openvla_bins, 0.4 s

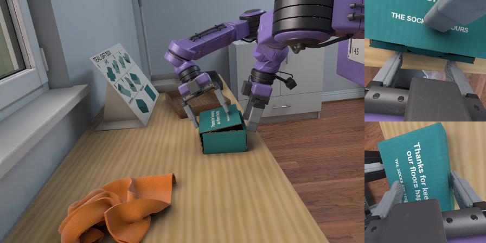R 86 -15 901, 45 89 -5, -86 44 24, 90. L 198 0 895, -19 91 37, 7 -36 93, 80. Base. Camera 1172, -11 -93 -35

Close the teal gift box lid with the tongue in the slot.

129 129 129 128 128 128 244 128 128 128 128 128 128 217 128 128 128
